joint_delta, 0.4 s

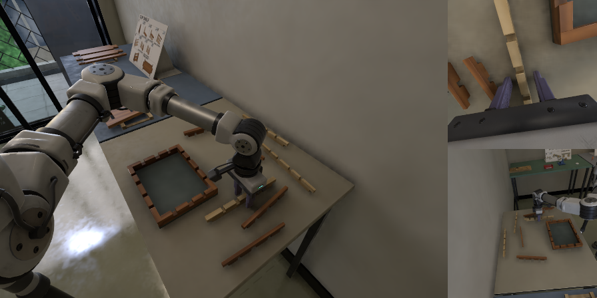R joints -56 94 100 119 91 80 121, 663 -23 18, 0 0 -100, 8 100 0, 42. Torso joints 608. Base. Camera 391 -282 542, 46 59 -67, 78 -62 -1

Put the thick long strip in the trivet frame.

R500500500500500500500460
